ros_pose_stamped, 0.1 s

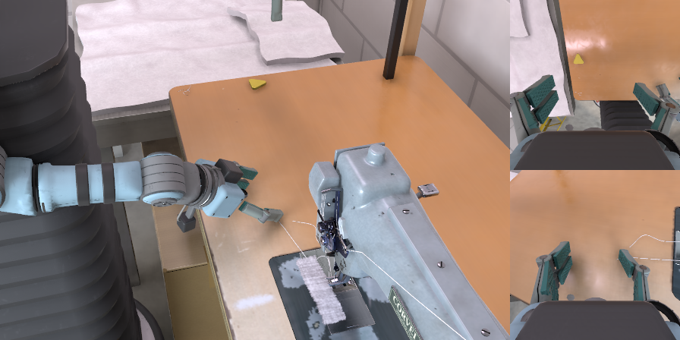R 454 -106 782, 71 34 -62, 32 -94 -14, 80. L 552 212 977, 0 0 -100, 0 -100 0, 120. Camera 269 -779 1442, 19 73 -65, 97 -25 0
right_pose: {position: {x: 0.4540, y: -0.1058, z: 0.7823}, orientation: {x: -0.892, y: -0.119, z: -0.414, w: 0.134}}
right_gripper: {position: 0.0804}
left_pose: {position: {x: 0.5521, y: 0.2119, z: 0.9770}, orientation: {x: -1.000, y: 0.000, z: 0.000, w: 0.000}}
left_gripper: {position: 0.1200}

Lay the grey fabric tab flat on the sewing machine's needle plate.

right_pose: {position: {x: 0.4541, y: -0.1057, z: 0.7861}, orientation: {x: -0.892, y: -0.119, z: -0.414, w: 0.135}}
left_pose: {position: {x: 0.5521, y: 0.2120, z: 0.9770}, orientation: {x: -1.000, y: 0.000, z: 0.000, w: 0.000}}
